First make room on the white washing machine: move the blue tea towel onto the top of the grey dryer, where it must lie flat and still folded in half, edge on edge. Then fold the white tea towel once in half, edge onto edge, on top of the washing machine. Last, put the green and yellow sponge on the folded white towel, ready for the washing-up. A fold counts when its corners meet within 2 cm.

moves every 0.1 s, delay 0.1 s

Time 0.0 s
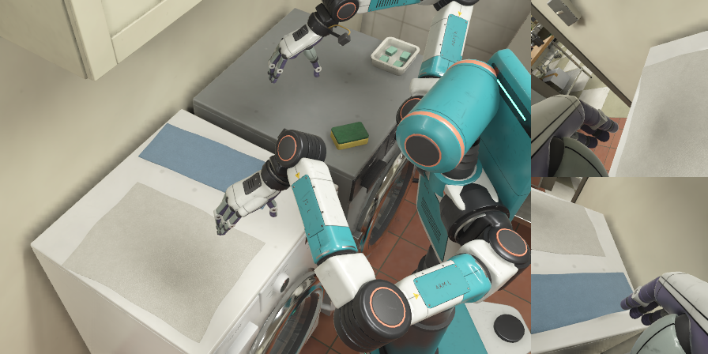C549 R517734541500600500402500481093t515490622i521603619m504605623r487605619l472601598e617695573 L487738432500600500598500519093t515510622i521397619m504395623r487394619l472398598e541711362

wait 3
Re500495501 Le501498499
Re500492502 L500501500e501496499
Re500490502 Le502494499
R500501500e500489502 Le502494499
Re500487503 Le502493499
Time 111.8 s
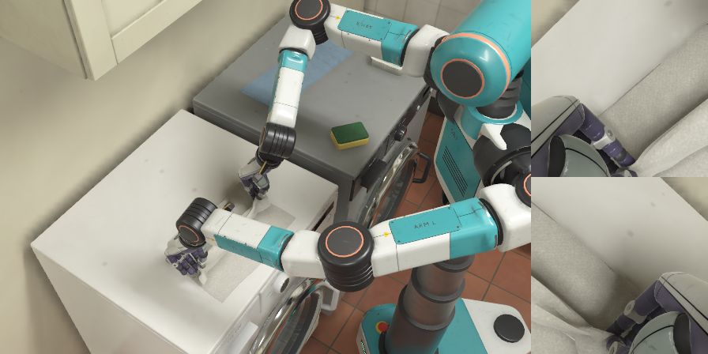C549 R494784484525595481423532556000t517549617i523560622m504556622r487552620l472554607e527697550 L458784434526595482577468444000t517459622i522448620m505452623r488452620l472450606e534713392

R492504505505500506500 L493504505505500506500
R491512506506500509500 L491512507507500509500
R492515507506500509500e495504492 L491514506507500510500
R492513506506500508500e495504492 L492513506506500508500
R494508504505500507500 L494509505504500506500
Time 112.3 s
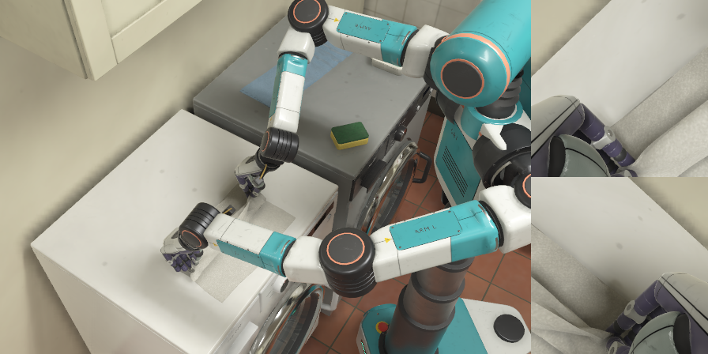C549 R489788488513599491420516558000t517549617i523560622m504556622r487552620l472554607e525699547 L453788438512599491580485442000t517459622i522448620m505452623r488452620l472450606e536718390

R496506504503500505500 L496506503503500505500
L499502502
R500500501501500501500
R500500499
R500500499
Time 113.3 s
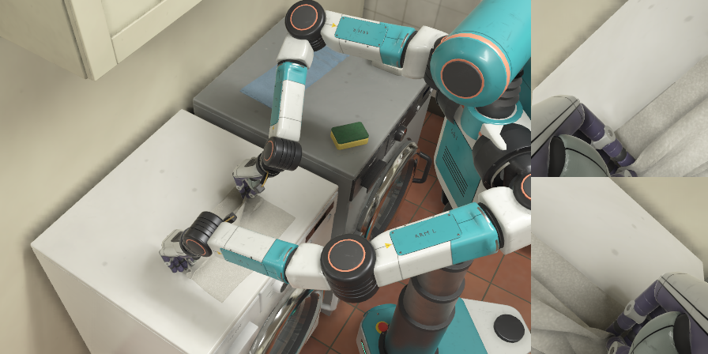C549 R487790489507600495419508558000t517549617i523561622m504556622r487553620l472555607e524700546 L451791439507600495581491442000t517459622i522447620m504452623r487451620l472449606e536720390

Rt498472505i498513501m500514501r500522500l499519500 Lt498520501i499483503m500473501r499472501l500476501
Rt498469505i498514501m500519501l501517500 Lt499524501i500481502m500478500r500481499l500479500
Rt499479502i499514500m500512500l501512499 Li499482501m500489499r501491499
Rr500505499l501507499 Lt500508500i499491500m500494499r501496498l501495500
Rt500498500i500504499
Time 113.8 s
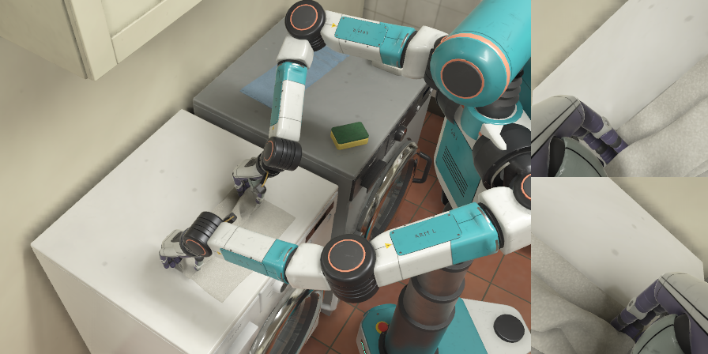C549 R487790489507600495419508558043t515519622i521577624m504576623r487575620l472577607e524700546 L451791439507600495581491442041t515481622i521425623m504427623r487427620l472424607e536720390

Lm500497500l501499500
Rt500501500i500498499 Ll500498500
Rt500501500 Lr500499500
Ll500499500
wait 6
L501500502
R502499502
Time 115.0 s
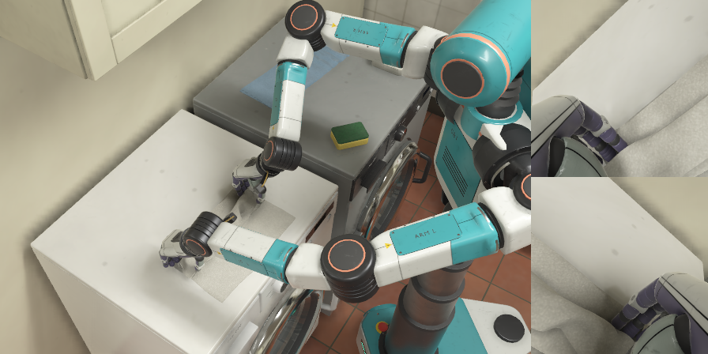C549 R487790489507600495419509558042t515519622i521576623m504576623r487577619l472578607e524700546 L451791439507600495581491442042t515481622i521424623m504424623r487423619l472422607e536720390

hold
hold
hold
R500491500 L500490500
R501482500 L501481500e498487492
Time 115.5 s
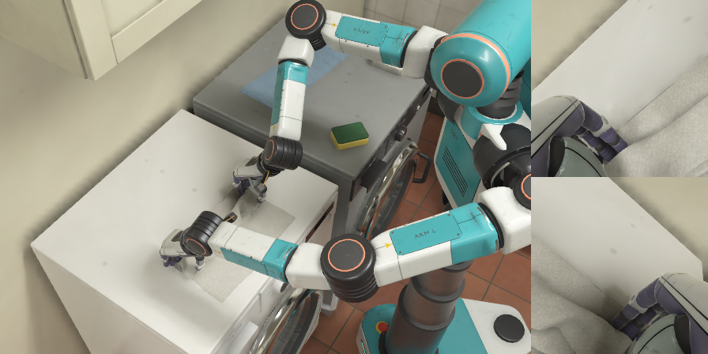C549 R488790489507600495419509558042t515519622i521576623m504576623r487577619l472578607e525700547 L452791439507600495581491442042t515481622i521424623m504424623r487423619l472422607e536719389

R503476498 L503475498e500483486
R506475497 L506475496e501484483
R506479496 L506479496
R506485496 L506485497
R504493498 L504492498
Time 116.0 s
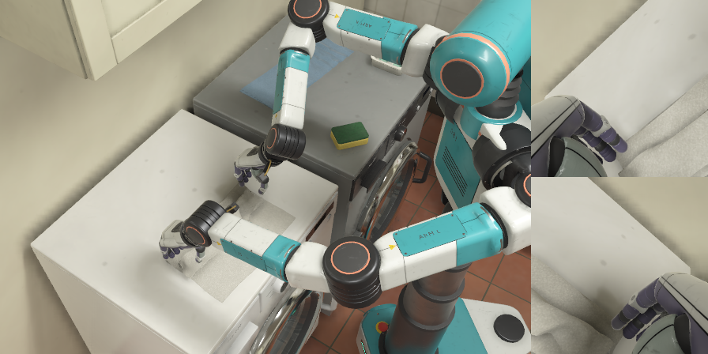C549 R489779488507600495419508558042t515519622i521576623m504576623r487577619l472579607e525695548 L453780438507600495581491442042t515481622i521424623m504424623r487423619l472422607e536712383

hold
L500500501
hold
hold
R500499500 L500500500
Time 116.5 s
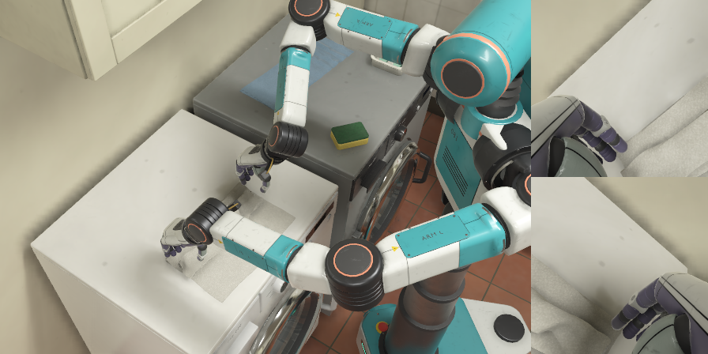C549 R490777488507600495419508559042t515519622i521576623m504576623r487577619l472579607e526694548 L454778438507600495581491441042t515481622i521424623m504424623r487423619l472422607e537711381

R500499499 L500500499t500501501i500497500
Lt499514503i500482498m500490500r500496500l500499500
Lt497533499i501462489m500473496r500485500l499490497
Lt498546488i500454479m500456487r500465493l497475490
Lt500540482m500456481r500455485l496465480
Lt501525484i500484488l496466474
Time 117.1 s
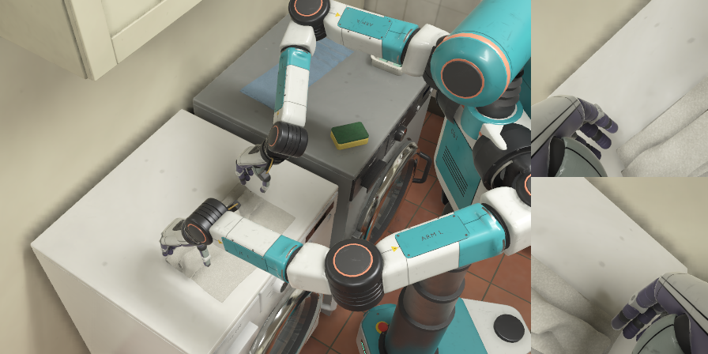C549 R490777488507600495419509559042t515519622i521576623m504576623r487577619l472579607e525694548 L454778438507600495581491441093t513519619i521382610m504390616r487399617l470405602e536712381

Lt502511490i500492493m500486491r500481489l499479480
Lt501504495m500495496r500489492
Lr500493494l500496494
R499500500500498500500t500496500i500504500m500504500r500504500l500504499 L502499501500502501500
R496500500499495500500t500492500i500508500m500507500r500507500l500507498 L505500502500506503500
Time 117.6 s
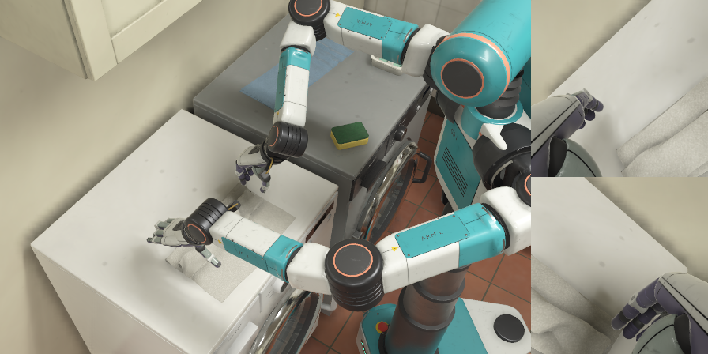C549 R490777487507600495419509558042t515519622i521576623m504576623r487577619l472579607e525694548 L454778438507600495580491441093t514537605i521370599m504368603r487368600l468377578e537712381

R493499500498491501500t500489500i500511500m500510500r500510500l500508498 L508501502500510505500
R490499500497487501500t500489500i500511500m500511500r500511500l500508498e506495509 L510501502500513506500
R489500500497485500500t500489500i500510499m500512500r500511500l500508497 L511501504500515507500
R488500500497485501500t500489500i500510498m500512500r500509500l500510496 L512501504499516508500
R487500501497485501500t500488500i500510498m500511500r500508500l500510496 L512501503499516508500
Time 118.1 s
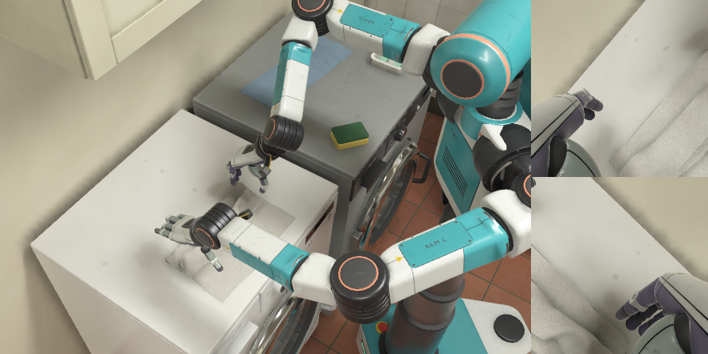C549 R485778487508599492409510539073t515504622i521591622m504592623r487592619l472591604e529693553 L458778439495600494566499425093t514537605i521370599m504368603r487368599l468376576e540714374

R488500500497485501500t500488500i500510497m500511500r500509501l499509496 L512501503500516507500e506504489
R488500500497485501500i500508498m500508500r500510500 L512502503500516507500e506504490
R488500500496485501500l500503498 L512502504500516507500
R488500501496485501500 L512502503500516507500
R488500500497485501500 L512501504500517507500
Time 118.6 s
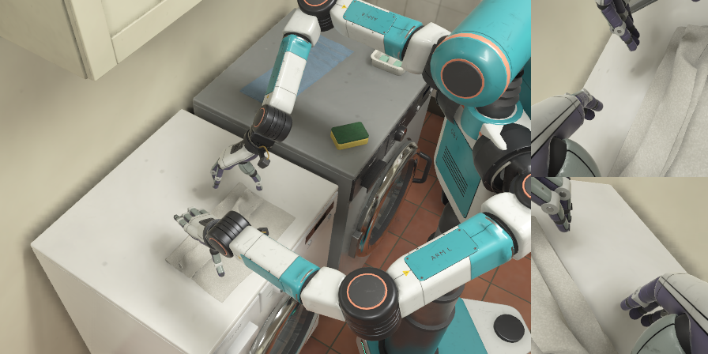C549 R479778487509599489402510514093t515491622i521603619m504605623r487605620l472601599e531693557 L463779441480598497542506410093t514537605i521370599m504368603r487368599l468376576e543716369

R488500500497486500500 L512501503499516507500
R488500500497486500500 L512502503499516507500
R488500500497486501500 L511502503500516508500
R490500499497486501500 L511502503500516508500
R491501498497486501500 L510503504499516507500
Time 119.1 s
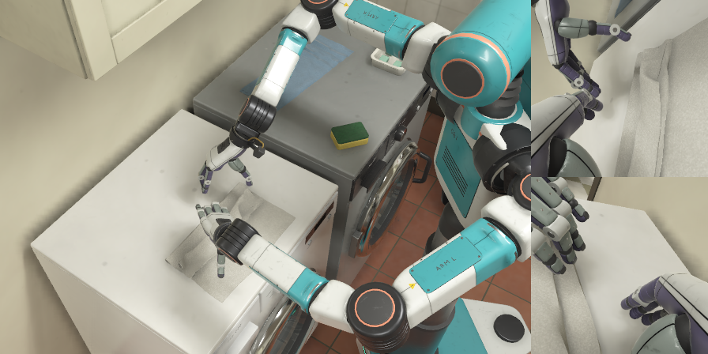C549 R472778487512598486402509483093t515490622i521604619m504605623r487606619l472601598e533693559 L470780443465593505508509401093t514537605i521370599m504368603r487368599l468376576e547723365

R491501497497485500500e500504500 L509503505499516507500
R491501496497485500500e498504498 L508503506500515507500
R491502494496485501500e494501493 L508504508500513506500e501506502
R491501490496484501500 L507505511500511505500
R492502488497483501500 L505504514500510504500
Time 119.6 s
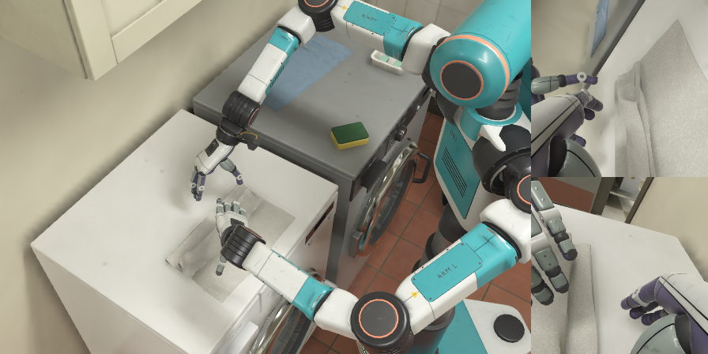C549 R467779485515598484409507458093t515490622i521604619m504605623r487606619l472601598e531694557 L474782446457589514482507402093t514537605i521370599m504368603r487368599l468376576e548726365

R494504487497482501500 L506508517499510504500
R494503485496482501500 L503509521499510505500
R494503484496482501500 L502511522500511505500
R494504483496482501500 L502510520500511505500
R495504485497482501500 L501508517500510505500
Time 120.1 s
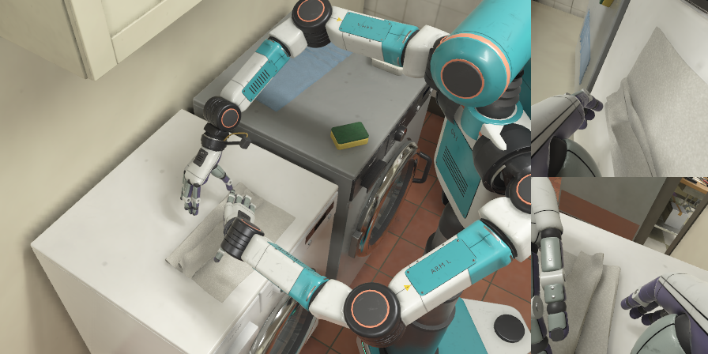C549 R463781476520597483430502428093t515490622i521604619m504605623r487606619l472601598e527705549 L476787458453585524460504408093t514537605i521370599m504368603r487368599l468376576e546732375

R497505488497483501500 L500507513500509505500
R498509490497486501500 L498510513500507503500
R500517490498491501500 L493515516
R501521491499496501500e496513487 L491515516500501501500
R502520495e497509491 L494510510
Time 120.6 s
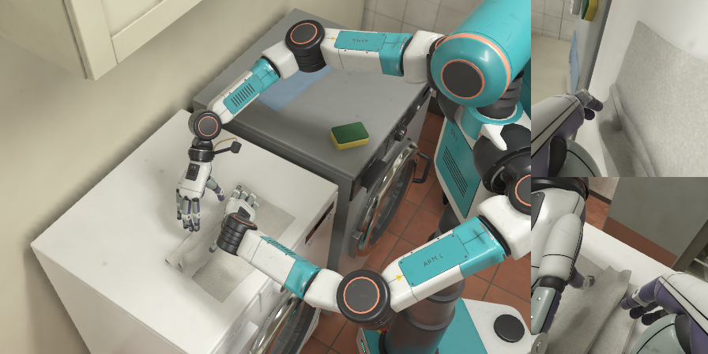C549 R462786470522596484449497414093t515490622i521604619m504605623r487606619l472601598e524714542 L474792465451582530449501414093t514537605i521370599m504368603r487368599l468376576e544735384

R502512498 L497504503
R502505499500500500500
hold
hold
hold
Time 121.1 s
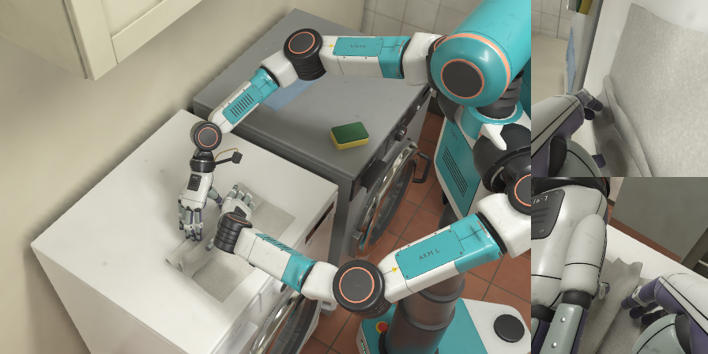C549 R462792469522596483450497413093t515490622i521604619m504605623r487606619l472601598e524717540 L472795468451582530449501414093t514537605i521370599m504368603r487368599l468376576e544736388

hold
hold
R499499500 L499499499
hold
R500499499
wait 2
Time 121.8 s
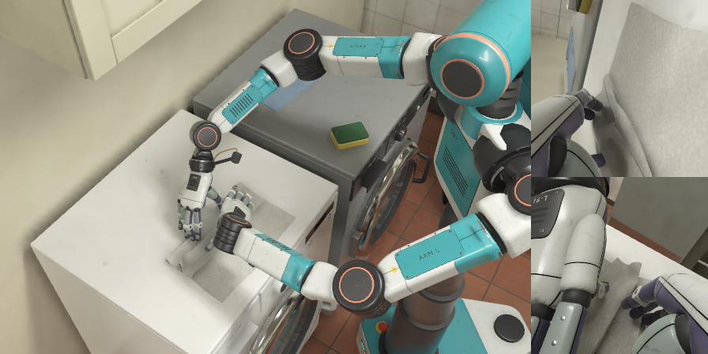C549 R462792469522596484450497413093t515490622i521604619m504605623r487606619l472601598e524717539 L472795468450582530449501414093t514537605i521370599m504368603r487368599l468376576e544736388

hold
R500502500
R501504500
R501504500
R500504500
R500505500
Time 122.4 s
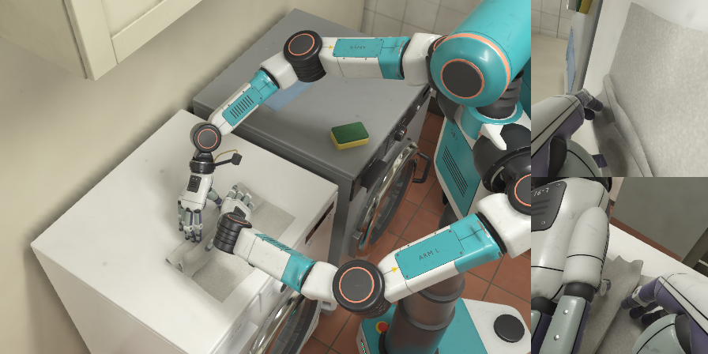C549 R462793469522596483450497413093t515490622i521604619m504605623r487606619l472601598e524718539 L472795468450582530449501414093t514537605i521370599m504368603r487368599l468376576e544736388

R501505500
hold
hold
R502506500 L500502500499500500500
L500505500498499500500
L499505500498499500500
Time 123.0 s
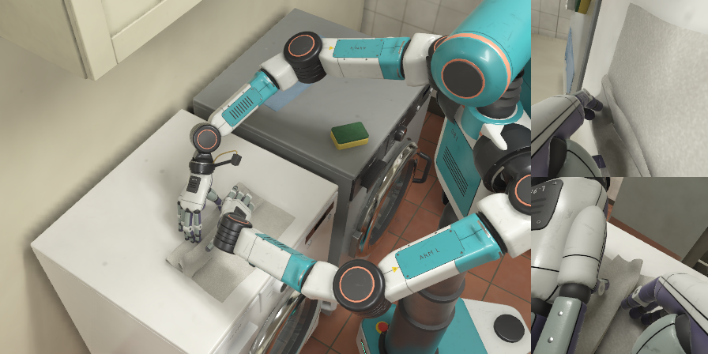C549 R461793468522596484450497413093t516489622i521604619m504605623r488606619l472601598e523718538 L472796468450582529450500414093t514537605i521370599m504368603r487368599l468376576e544736389

Rt498502501 L499504500
L500503500
Rm500501500 L500502500
L500502500
Rt498503500 Lt501501500
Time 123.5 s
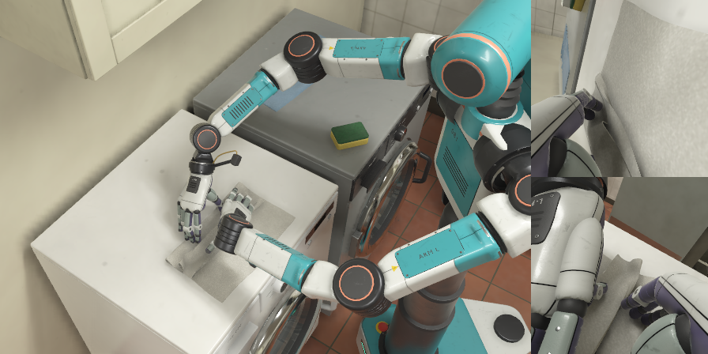C549 R461793468522596484450497413093t516489622i521604619m504605623r488606620l472601598e523718538 L472798468450582528450499413093t514537605i521370599m504368603r487368599l468376576e544737389

Li501500500
Lt502501500
Rr499500499
L499501500t502500499
Rt497503501 L501501499
L505501497i502500500
Rt497504501r499498501 L509502494t502500499
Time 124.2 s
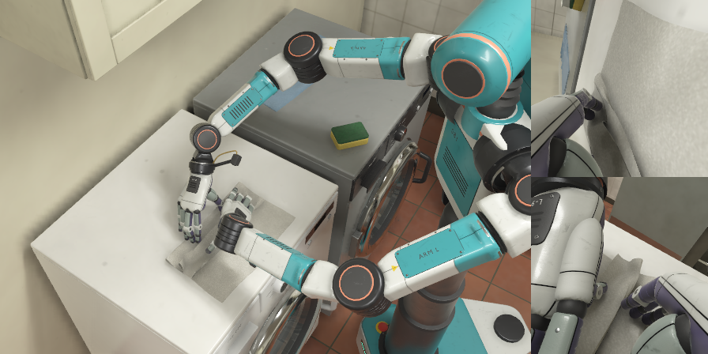C549 R461793468522596484450497413093t516489622i521604619m504605623r487606618l472601598e523718538 L472798467450582528450499413093t514537605i521370599m504368603r487368599l468376576e544737388

R502506501 L513502491500501500500
L514502490
Rr500499501 L514502490
Rt497505501 L515502490
R502506501 L515502490500501499500
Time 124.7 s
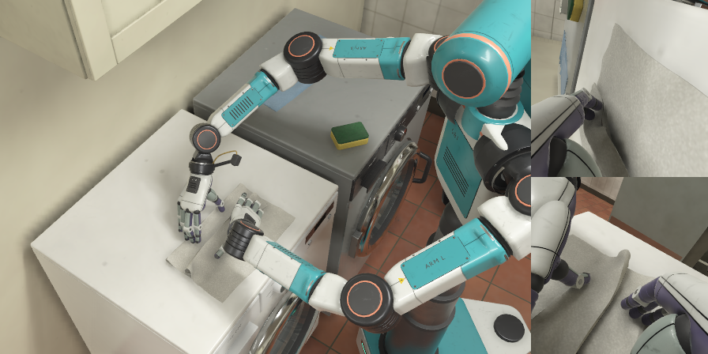C549 R461793468522596484450497413093t516489622i521604619m504605623r487605619l472601598e523718538 L478798463450582528449499414093t515536605i521369598m504368603r487368599l468376576e547738381

Rm499500499 L514502490i501500501
Rt497505500 L512502491500501500500t503502498
R502506500t497506501 L510502493
L508502494
Rt496505501m500500501 L505502496
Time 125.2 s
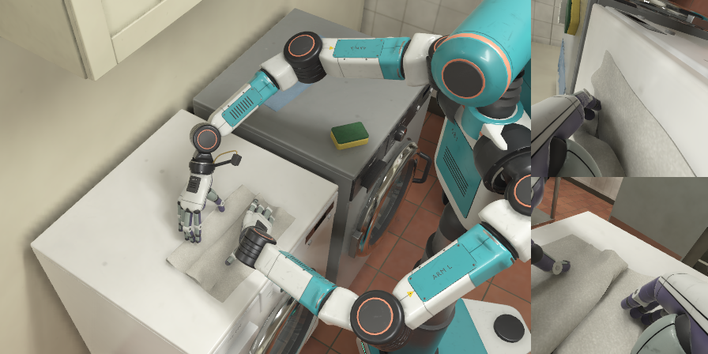C549 R461793468522596484450497413093t515490622i521604619m504605622r488606619l472601598e523718538 L485798459450582529448499415093t514537605i521369599m504368603r487368599l468376576e551739372

Li501501500
hold
R501506501
Rt496506501 Lt504501499
L502502499
L504502497i502501501
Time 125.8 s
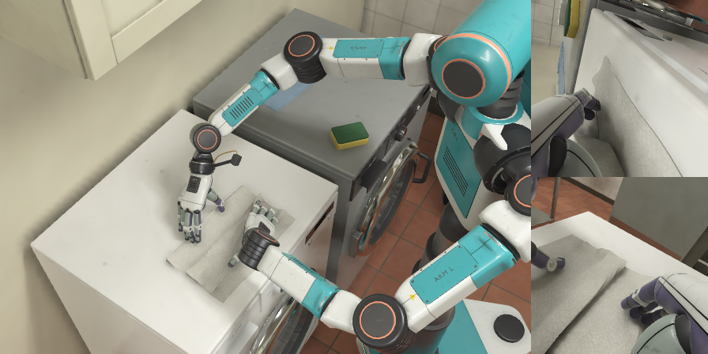C549 R461793468522596484450497413093t515490622i521604619m504605623r488606619l472601598e523718538 L487798458450582529448498415093t515537605i521370599m504368603r487368599l468376576e552739371

Rr499499501 L507502495500501499500
L510502493500502499500
Rt496506501 L511502491501502500500
Rm501499500r498499500 L512502491501502500500
L511503491500502499500
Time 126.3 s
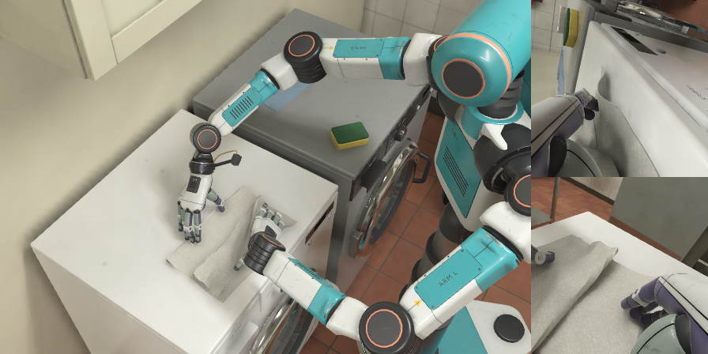C549 R461793468522596484450497413093t515490622i521604619m504605623r488606620l472601598e523718538 L491798454451582530446499416093t514537605i521370599m504368603r487368599l468376576e555739367

Rr498500500 L510503493500502499500
L509502494i502500500
L507502495500501500500
Rm499500500 L504503497
Rr498500499 Lt505501498
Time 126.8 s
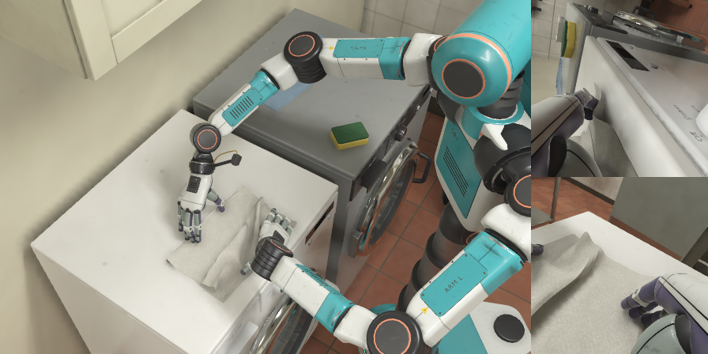C549 R461793469522596484450497413093t515490622i521604619m505605623r488606620l472601598e523718538 L495798452452582531444498417093t514537605i521370599m504368603r487368599l468376576e557739363

Rt495506501r498500499 Lt505501499i502500501
R501506500
Rr499499499 Li503500501
Rr499499500 L500497500
Rr499498500 L500491499i503500500
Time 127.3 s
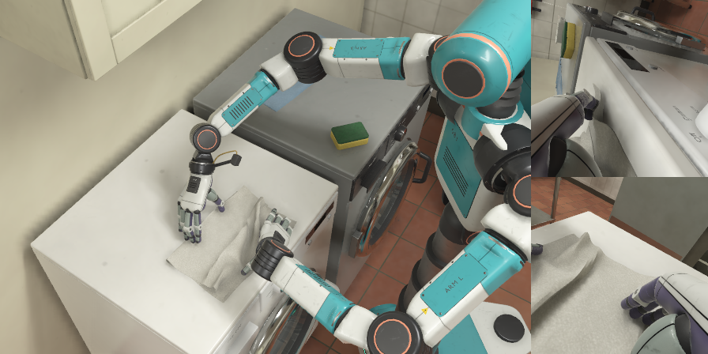C549 R462793468522596484450497413093t515490622i521604619m504605623r487606618l472601598e523718538 L495798452452582531444499417093t515537605i521370599m504368603r487368599l468376576e557739363

Rt495507501 L497485498500500499500i501500500
Rr500498501 L491479496499500497500t498500499i498500499
L483481494497499495500t497500500
Rt496507501 L475488491495498492500t497500500
Rr500497502 L472493490494498491500
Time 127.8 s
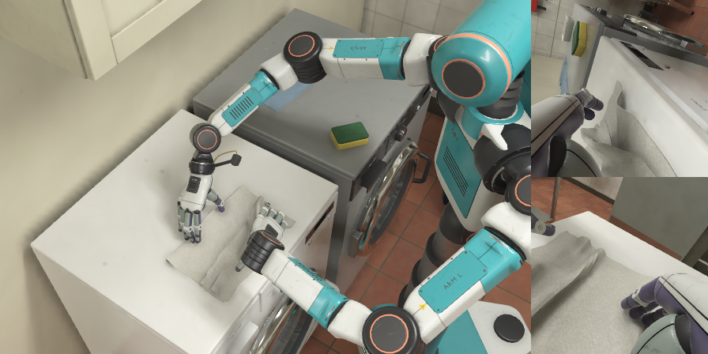C549 R461793468522596484450497413093t515490622i521604619m504605623r487605619l472601598e523718538 L489789449458587527445499417093t516537605i522370599m504368603r487368599l468376576e552733365

Rr500498501 L474495491494498491500
L480497492495499493500
Rr500499501 L485498494496499495500
L491499496
L496500499499499499500
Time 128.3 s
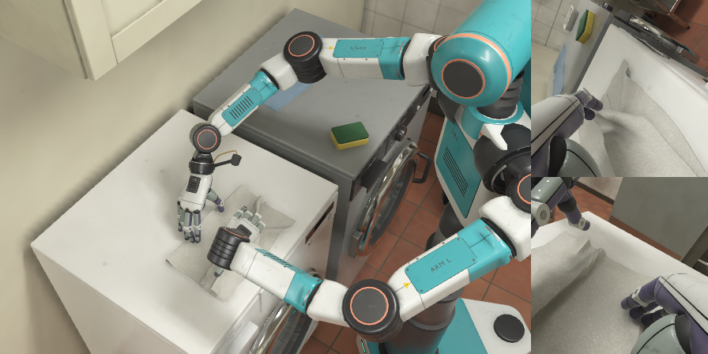C549 R461793468522596484450497413093t515491622i521604619m504605623r487605620l472601598e523718538 L480788445468593519446499416093t515537605i521370599m504368603r487368599l468376576e545729374

Le498496500
Rr500499500
hold
Rr500500499
hold
hold
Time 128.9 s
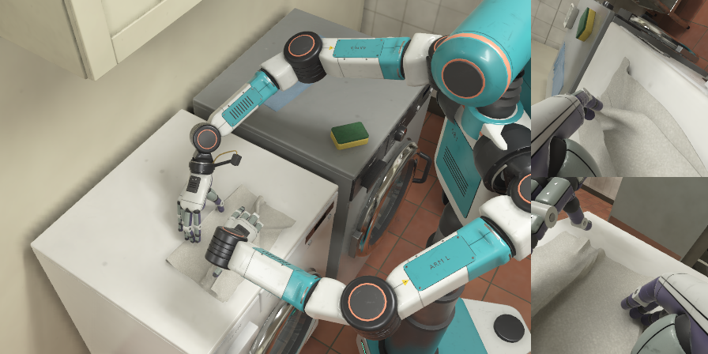C549 R461793468522596484450497414093t515491622i521604619m504605623r488605620l472601598e523718538 L479788445468593519447499415093t515537605i521370599m504368603r487368599l468376576e544728374

Rr500500499
Rr499500499
hold
Rr499499499
hold
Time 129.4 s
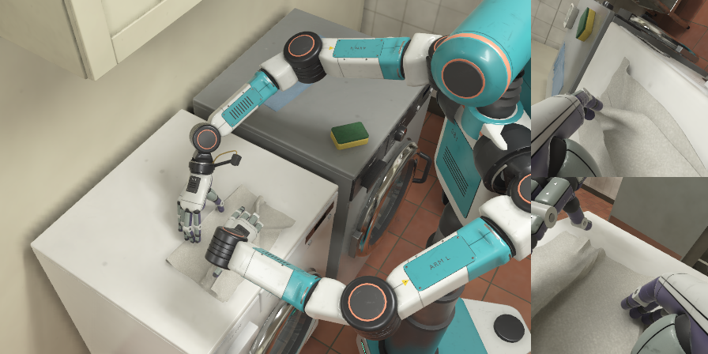C549 R461793468522596484450497413093t515491622i521604619m504605623r487606619l472601598e523718538 L479788445468593519447499415093t515537605i521370599m504368603r487368599l468376576e545728374

R502505500t498506501i500498501m500498500r500495500l500499501
R502495500501502502500t500507500i500495501m500495500r500493501l500497502 L498500499
R504484501504505505500t500510500i500492502m500491500r500490501l500494503 L496498495
R509471503506509507500t501510500i500491503m500489500r500490501l500493504 L491494486
R515467506507511508500t501510500m500489500r500489500l500492504 L487492479
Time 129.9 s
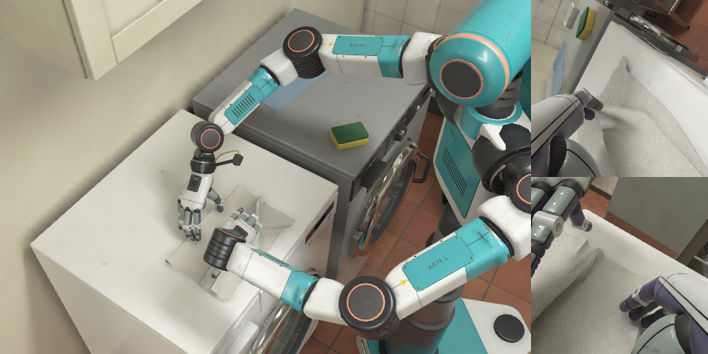C549 R462789469517598488445499416085t515499622i521597621m504599623r487597619l472597601e525709544 L478788443468593519447499415093t516537605i521370599m504368603r487368599l468376576e544727374

R516477506505514505500t500510500i500493502m500489500r500489500l500493503e506455518 L488494481
R515490506503516501500t500510500i500492501m500489500r500489500l500492503e504468510 L491497487
R517496507502517500500t500508500i500490501m500489500r500494500l500492503e506482510 L494498492
R521497509502518500500t500506500i500489500m500495500r500495500 L496498495
R524498511502518500500t500505500i500495500m500495500r500496500l501495501
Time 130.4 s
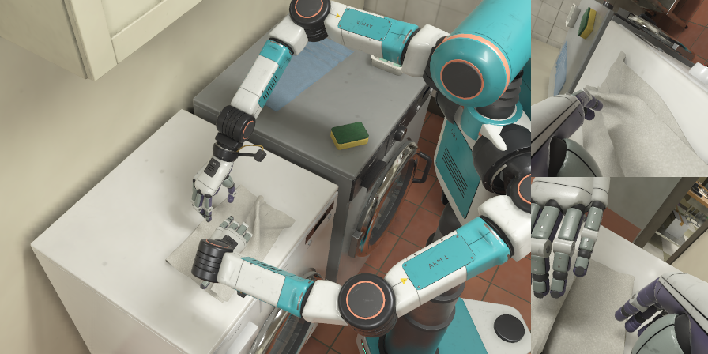C549 R470781472509599492426501432058t515512622i521586623m504583623r487583619l472586605e527695551 L473786435468593519447499415093t515537605i521370599m504368603r487368599l468376576e543726375

R524498511502518501500i500496500r500496500l501496501 L500500499
R523497512502518501500t500500499i500497500m500497500 L500500500
R523497512502518501500t501513497i500489499m500493499
R524498511502518501500t500498500i500499500m500499500l499500500
R524498511502517501500t500498500i500501500 L500499500
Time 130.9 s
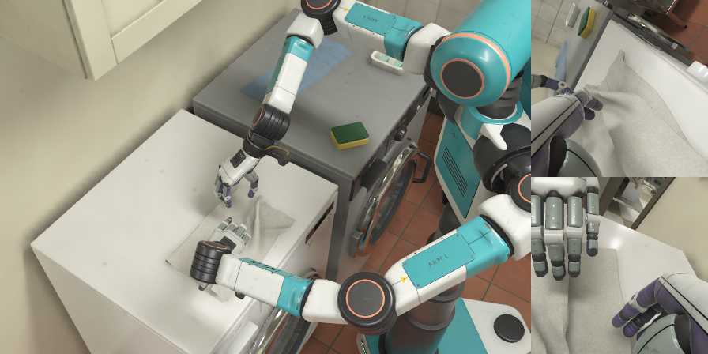C549 R484779479504600494407502464039t516521621i521574623m504575623r487579619l473580607e536699562 L472785435468593519447499415093t515537605i521370599m504368603r487368599l468376576e543726375

R524498511502517500500t499495501i500505500m500503500e505503504
R523498511502517500500i500502500m500502500e503500503
R523498510503517500500l501500500 L500500499
R524499510503517500500
R522499510502516501500
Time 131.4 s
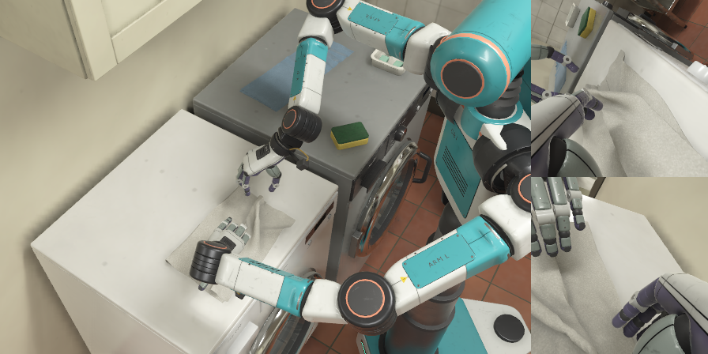C549 R496778485501600497400501496046t515517622i521578623m504578623r487579619l472580607e538701564 L472785434468593519447499415093t515537605i521370599m504368603r487368599l468376576e543726375

R518498509502514501500
R514499506502510500500
R510499504501506500500
R505500502500503500500
R502500501
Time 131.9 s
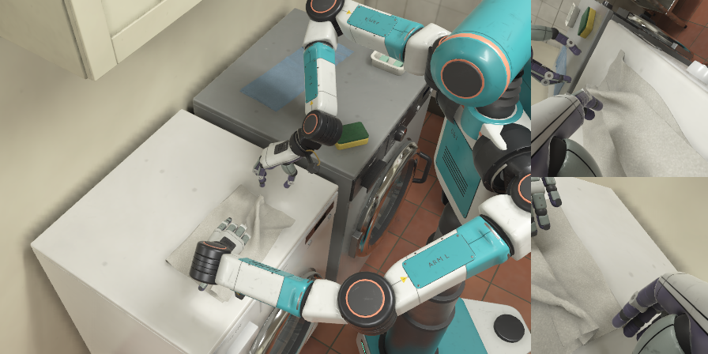C549 R504778489499600499401500516046t515517622i521578623m504578623r487579619l473580607e538703564 L472785434468593519447499415093t515537605i521370599m504368603r487368599l468376576e543726375

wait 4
L501499500
hold
hold
L500499500
hold
R499500499501501500500t500501500i500498500m500499500r500498500l500498500
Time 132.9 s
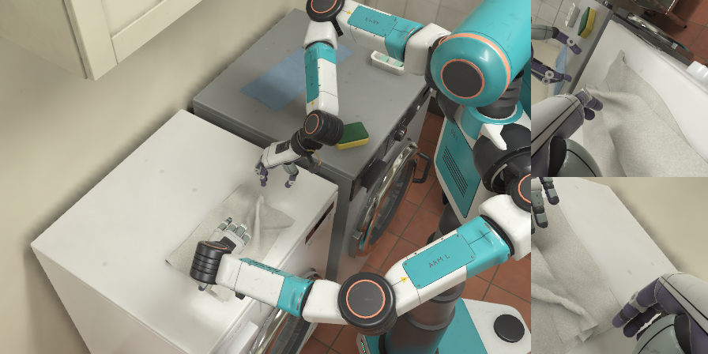C549 R504778489500600499401500516046t515517622i521578623m504578623r487579619l473580607e538703564 L472785434468593519447499415093t515537605i521370599m504368603r487368599l468376576e543726375

R494501497501504500500t500505500i500495500m500495500r500495500l500495501
R486504494500508499500r500495500l500496501
R478506492500512499500i500496500m500495500r500495500e482502479
R474507490501514500500t500503500i500497500m500497500l500497500e479504474
R476512490501513500500t501507499i500497500e481507474
